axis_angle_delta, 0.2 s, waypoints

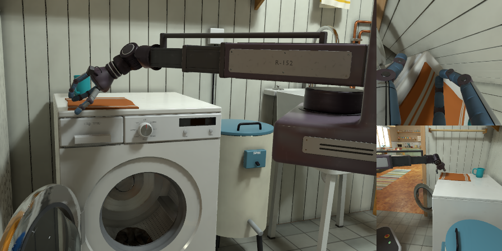R 882 -44 892, 72 38 -58, 68 -57 47, 48, tips 0 -78 147, 8 4 147, -7 4 147. Camera -2 979 1052, 40 -90 -19, -91 -41 3

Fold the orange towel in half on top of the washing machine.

position: 0.0 0.0 -0.1; rotation: -0.86 0.50 0.01 0.2; gripper: 4.9; thumb: 0.0 -0.2 0.0; index: 0.0 -0.1 -0.1; middle: 0.0 -0.1 -0.1
